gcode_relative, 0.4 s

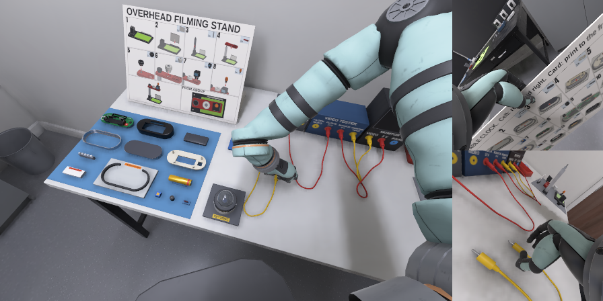R 368 -247 818, 14 -8 -99, -51 -86 0, 11, tips 14 23 91, 14 56 92, 5 36 62. L -128 632 767, 0 -1 -100, 0 -100 1, 0, tips 12 -38 104, 15 -47 104, 2 -47 105. Base. Head -14 46. Camera 153 -18 1320, 55 -17 -82, -24 -97 4

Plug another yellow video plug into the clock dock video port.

T1 G91 G1 X1.3 Y-0.2 Z-18.3 A0.2 B-0.3 C0.0 S11.5
